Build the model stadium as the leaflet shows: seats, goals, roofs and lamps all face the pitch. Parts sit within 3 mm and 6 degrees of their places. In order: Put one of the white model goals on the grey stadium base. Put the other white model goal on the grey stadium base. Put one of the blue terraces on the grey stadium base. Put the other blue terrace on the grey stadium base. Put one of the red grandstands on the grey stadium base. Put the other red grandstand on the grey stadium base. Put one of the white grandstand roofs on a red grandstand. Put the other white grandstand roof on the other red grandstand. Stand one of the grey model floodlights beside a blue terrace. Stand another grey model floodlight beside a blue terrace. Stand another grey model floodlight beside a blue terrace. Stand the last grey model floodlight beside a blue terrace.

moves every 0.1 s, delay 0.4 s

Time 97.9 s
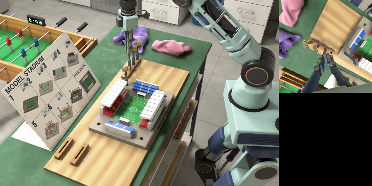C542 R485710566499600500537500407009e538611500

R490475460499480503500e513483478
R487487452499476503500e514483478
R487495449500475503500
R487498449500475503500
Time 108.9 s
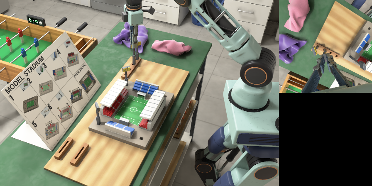C542 R493711573499600500529500404009e538612504

R530492457495532502500
R529494457495533502500
R529495458494533502500
R528494460493532502500
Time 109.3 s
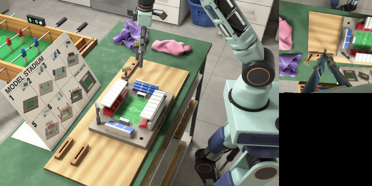C542 R505707557492600498485497401009e548598490

R527493460493531502500
R528494460493530502500
R526500463493528501500
R522507469493524501500
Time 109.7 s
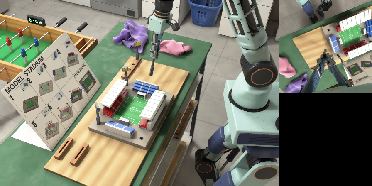C542 R517704538486599495440487421009e565587479

R515515478495518500500
R510521486497511500500
R505519492499505500500
R502514497
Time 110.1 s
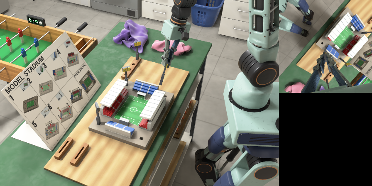C542 R528704522480598493414479454009e589580477

R500507500500500500500
hold
R500500500
R500500500
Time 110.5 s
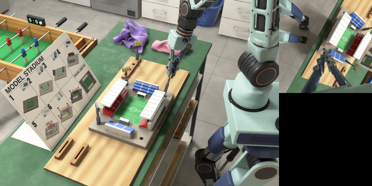C542 R531712518479597492409478464009e586581477

hold
hold
hold
hold
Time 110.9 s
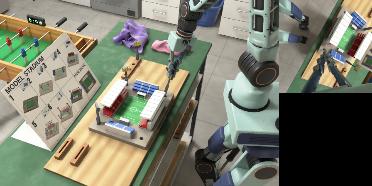C542 R531713518479597492410478464009e584581477

R501502500
R501503500e492502496
R501504500e491502496
R500504500e494502499
R502502501
R504501502500500499500
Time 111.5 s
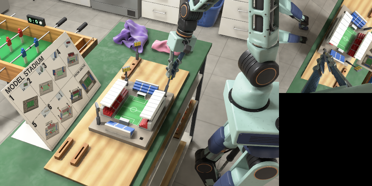C542 R531713518479598492409478464009e583581476

R503501501500500498500
R500500501501500497500
R498500500502500496500
R496500499502501495500
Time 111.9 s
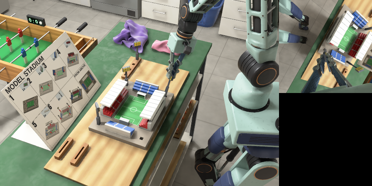C542 R532714518479597492410478464009e582582476

R495500498502500495500
R495501498502500495500
R495501498502500496500
R495500498502500496500
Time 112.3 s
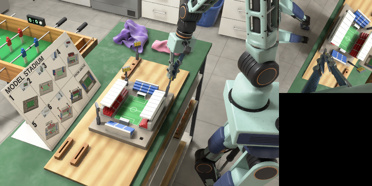C542 R532714518483598493409482464009e579582474

R495500498502500496500
R495501498502500496500
R495501498501500496500
R495501498501500496500
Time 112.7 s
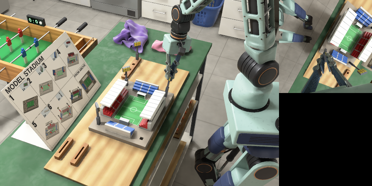C542 R529714517490599496408490463009e575583471

R495501498502500496500
R496502498
R498504499500500499500
R499505500
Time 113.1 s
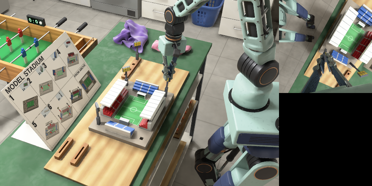C542 R527715516497600499407496463009e570585467

R499505500
R499504499
hold
R500501500
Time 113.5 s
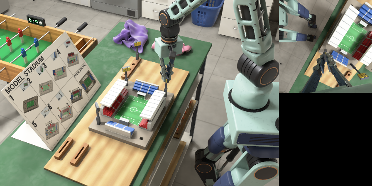C542 R526716516500600500407500463009e566587466

hold
hold
R500500500
hold
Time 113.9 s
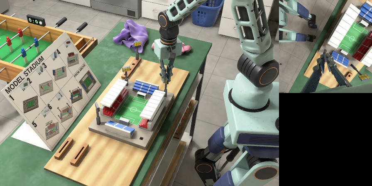C542 R526717516500600500407500463009e565587466

hold
hold
R500500500500500500524
hold
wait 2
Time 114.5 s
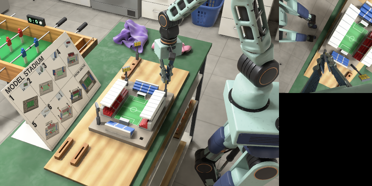C542 R526717516500600500407500463009e565587466

hold
hold
R500498500
R500492500
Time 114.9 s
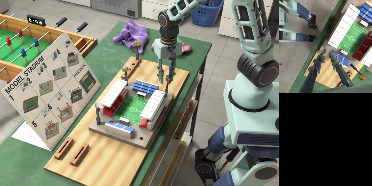C542 R526717516500600500407500463033e565587466

R499486502500501500500
R496480509500506500500
R491480520500513500488
R486487534500522500500
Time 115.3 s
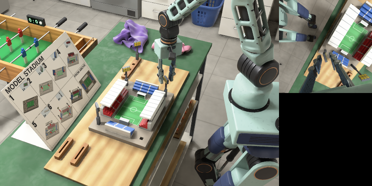C542 R526716516500600500407500463033e567586466

R482494544500528500500
R479498548500530500500
R479498548500530500500
R479498549501531500500
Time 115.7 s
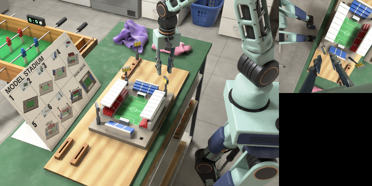C542 R522708524500600500402500482026e564588466

R478499549501531500500
R478498550501531501500e465533527
R479498550501531501500
R480498549501531501500
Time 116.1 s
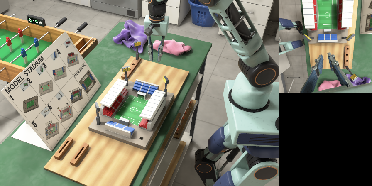C542 R512707545501600500404501528021e544599473

R481498547501530501500
R483498544501528501500
R485500538501525501500
R487505530501519501500
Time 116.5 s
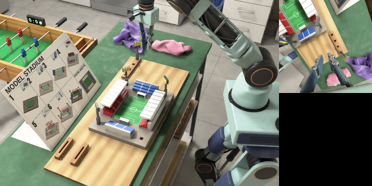C542 R503706567501600500428501569021e530614487

R490509522501514501500
R494512511501507501500
R498510503
R500506500501500501500
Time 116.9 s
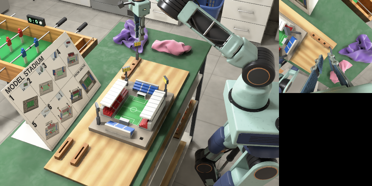C542 R496707584501600499458501591021e527627503

R500503500
R500501500
R500500500
hold
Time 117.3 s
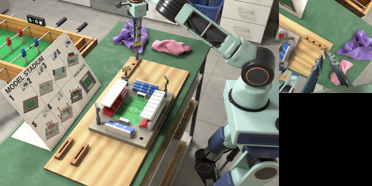C542 R494711587500600500464500593021e526630506

hold
R500504501
R500508501500499500500
R501512501
R501515500e496507498
R500513500
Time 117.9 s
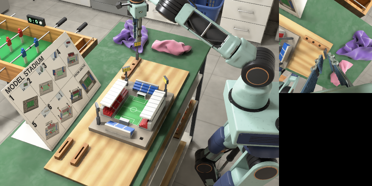C542 R494711587500600500464500593021e526630506

R499509500
R500504500
R501501500501500500479
hold
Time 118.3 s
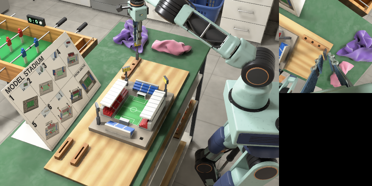C542 R495717587500600500463500593021e524633506

R499499500500500500500
R500500500
hold
hold
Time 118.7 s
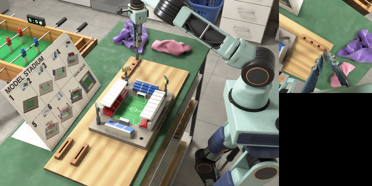C542 R495718587500600501463499593016e524633505

R500499500
R500494500
R499485500
R499473497500498500500
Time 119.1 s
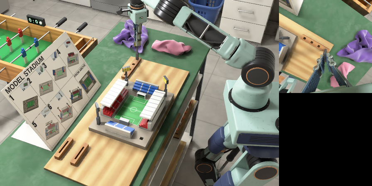C542 R495718587500600501463499593009e524633505

R500464492500495500500
R500460482501488500500
R501463470501480500500e507471469
R501475458501473500500e508470459
